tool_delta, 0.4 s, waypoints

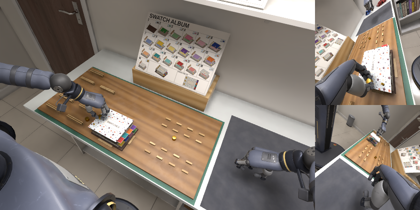R 349 633 233, 0 100 0, -88 0 48, 17, tips 17 24 107, 17 69 107, 6 43 74, -10 40 66, -21 39 60. L -243 657 492, 0 100 1, -100 0 -9, 9, tips 19 -35 124, 23 -56 125, 6 -60 124, -10 -42 56, -22 -41 51. Base. Camera 748, 3 76 65, 100 -3 0

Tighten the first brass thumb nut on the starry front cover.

R500500500500500500501t500499500i500501501m500500499r500500499l500500499 L500499501501501548491t492474488i498511495m500513494r500500500l501501501 B500500500
